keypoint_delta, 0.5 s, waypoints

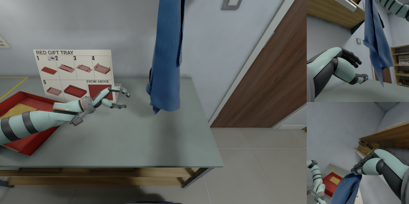R 40 -85 316, -63 75 -21, -78 -59 23, 0, tips 8 40 104, 18 38 104, 1 43 108. L -108 326 312, 89 45 3, -30 65 -69, 30, tips 13 -18 104, 18 -60 105, 3 -61 105. Base. Head 0 36. Camera 1313, 0 73 68, 100 0 0

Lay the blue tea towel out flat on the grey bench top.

R500500500t507521491i498487493m503489494 L521535554510419416512453436t500500500i500500500m500499500 B500500500 E501501
